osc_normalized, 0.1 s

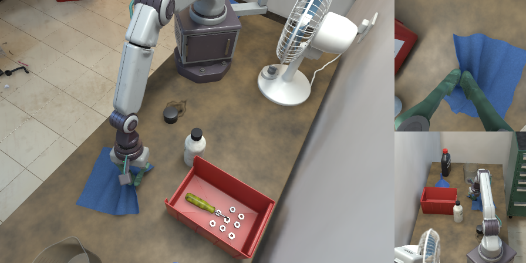R 466 -318 55, 27 -7 -96, -41 -91 -5, 1. Camera 725 -245 723, -48 17 -86, 23 97 7

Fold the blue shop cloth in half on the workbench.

[-0.041, -0.091, 0.000, 0.031, -0.040, -0.008, 1.00]
